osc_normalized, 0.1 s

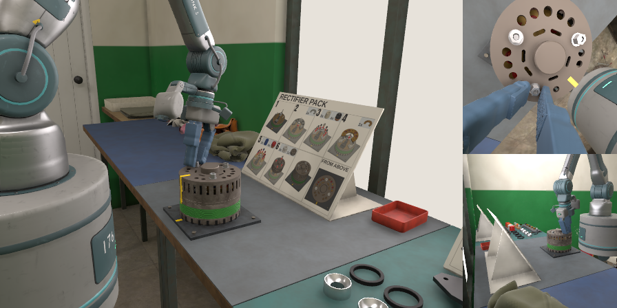R 322 246 133, -18 -19 -97, -64 -72 26, 17. Camera 328 -631 399, 10 96 -27, 99 -11 0

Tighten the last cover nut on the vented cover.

[0.000, -0.005, -0.001, 0.000, -0.005, 0.107, 0.63]
